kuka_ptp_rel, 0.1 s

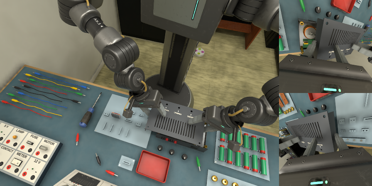R joints 99 0 -105 81 -49 19 -13, 520 113 140, -9 46 -88, 18 -87 -47, 59. L joints 104 59 -110 116 -54 13 -19, 485 278 138, 10 -46 -88, 18 -87 47, 59. Torso joints 705. Base. Camera 777 200 719, -45 -28 -85, -50 86 -2

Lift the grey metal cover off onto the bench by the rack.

R: PTP_REL {A1 0.06, A2 0.59, A3 -0.24, A4 -0.40, A5 -0.03, A6 0.65, A7 -0.80}
R: GRIP(54.7)
L: PTP_REL {A1 -0.38, A2 -1.18, A3 0.22, A4 -0.72, A5 0.25, A6 -0.21, A7 0.45}
L: GRIP(54.9)
